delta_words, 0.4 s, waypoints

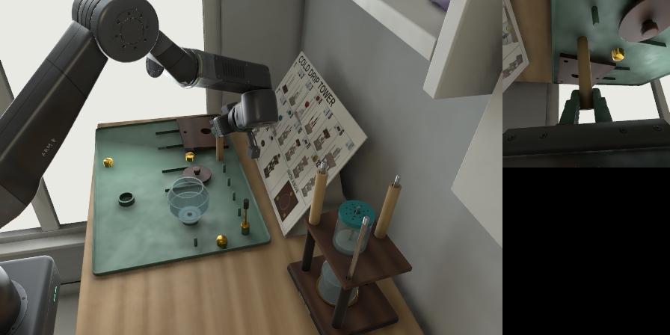R -64 626 944, -44 64 62, -82 0 -58, 19. Base. Camera 734, 2 62 78, 100 -3 0

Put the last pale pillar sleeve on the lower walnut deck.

R right 9 up 121 near 24 tipnear 2 cw 6 tipright 2 close 19 B500500500
